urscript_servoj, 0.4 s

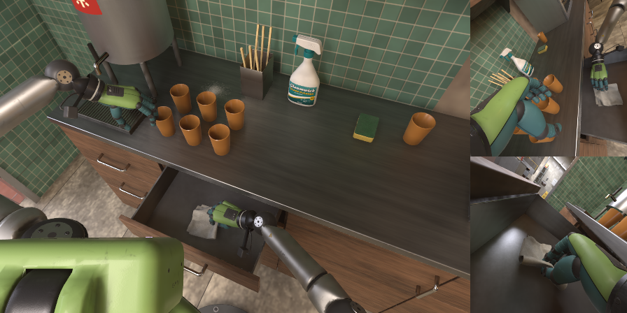R joints 42 12 -83 77 -79 32 111, 381 181 761, -5 41 -91, -14 90 41, 3, tips 14 37 125, 21 54 126, 4 56 125, -13 54 122, -28 57 110. L joints 63 100 -56 112 123 -61 -39, 408 412 1123, 6 -8 -100, -67 74 -10, 58, tips 15 -10 124, 21 -83 125, 4 -83 125, -13 -84 121, -27 -86 109. Camera 109 -160 1771, 44 36 -82, 55 -83 -7
servoj([0.7371, 0.2106, -1.4445, 1.3461, -1.3749, 0.5659, 1.9437]) # right
rq_move(246) # right
set_thumb([0.014, 0.037, 0.125]) # right
set_index([0.021, 0.054, 0.126]) # right
set_middle([0.004, 0.056, 0.125]) # right
set_ring([-0.013, 0.054, 0.122]) # right
set_little([-0.028, 0.057, 0.110]) # right
servoj([1.1062, 1.7461, -0.9689, 1.9569, 2.1486, -1.0723, -0.6856]) # left
rq_move(101) # left
set_thumb([0.015, -0.010, 0.124]) # left
set_index([0.021, -0.083, 0.125]) # left
set_middle([0.004, -0.083, 0.125]) # left
set_ring([-0.013, -0.084, 0.121]) # left
set_little([-0.027, -0.086, 0.109]) # left

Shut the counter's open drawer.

rq_move(224) # right
set_thumb([0.015, 0.032, 0.124]) # right
set_index([0.021, 0.061, 0.125]) # right
set_middle([0.004, 0.061, 0.125]) # right
set_ring([-0.013, 0.061, 0.122]) # right
set_little([-0.027, 0.063, 0.109]) # right
set_index([0.021, -0.084, 0.125]) # left
set_little([-0.028, -0.087, 0.109]) # left
